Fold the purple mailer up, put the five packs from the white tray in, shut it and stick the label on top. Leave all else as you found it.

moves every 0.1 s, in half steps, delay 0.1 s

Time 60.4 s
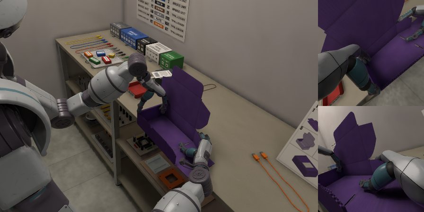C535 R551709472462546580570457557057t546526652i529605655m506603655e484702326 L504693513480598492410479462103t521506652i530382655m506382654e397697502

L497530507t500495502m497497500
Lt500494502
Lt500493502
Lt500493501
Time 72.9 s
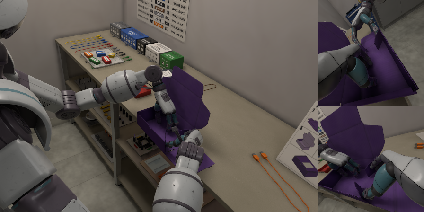C535 R538697463458565563582498557094t522499653i530610655m505617653e503677306 L519706503500600501434499575050t522477653i530405654m506407654e403690509

R466506429507510462500t499502501m500498501 Li500486501
R463506434507508460500t500508502
R462508438507508460500
R463506438507508460500t500504501 Lt499506501i501487502
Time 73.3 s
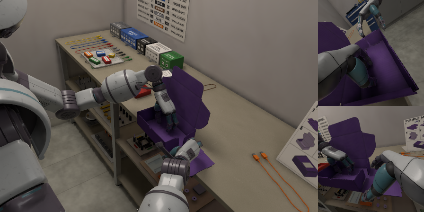C535 R535697448480570569584476549105t521493652i530618655m506619654e490677289 L519706503500600501434499575050t521477653i530405654m505407654e403690509

R462508438507508460500t500502500
R463508438507510460500
R466516441508510460500 Li500487501
R472522448508510460500
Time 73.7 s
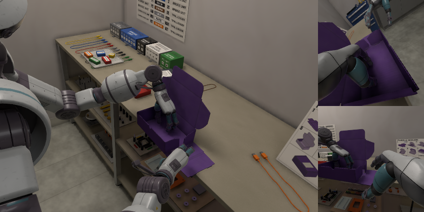C535 R528697435503569573576451543100t522498653i530618655m506618654e466684278 L519706503500600500434500575050t522477654i530406655m505407654e403690509

R479536457507510460500
R488546468507510460500 Lt498505500i500487501
R496558478507510460500 Li500488501
R503568485507510460500
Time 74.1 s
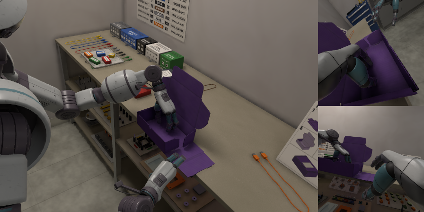C535 R523702425526561575561429536100t522498653i530618655m506618654e436694278 L519706503500600500434500575050t521477654i530406655m505407654e403690509

R506574491507510460500
R509576494507510460500
R507576497507508462500
R507576497507508462500
